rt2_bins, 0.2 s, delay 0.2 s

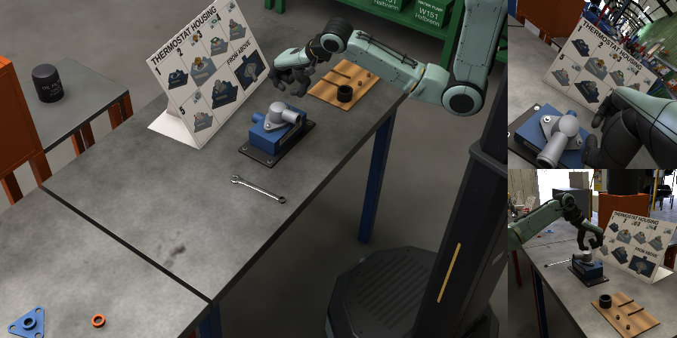R 466 191 147, 0 0 -100, 98 21 1, 6, tips 22 38 128, 24 74 131, 8 52 90, -13 48 80. Camera -530 1148 1276, 53 -44 -72, -65 -76 -1

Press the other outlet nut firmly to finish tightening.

0 128 121 141 128 128 128 218 128 122 129 127 134 128 128 128 128 128 128 128
